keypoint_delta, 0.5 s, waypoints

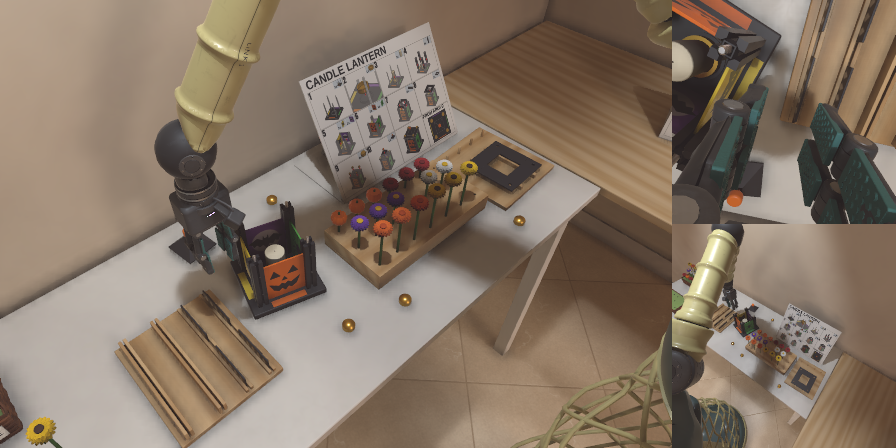R -215 704 597, 1 100 1, -76 1 -65, 36. Base. Camera 878, 0 73 69, 100 0 0

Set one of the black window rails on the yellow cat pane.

R478583484497500500500499496 B500500500
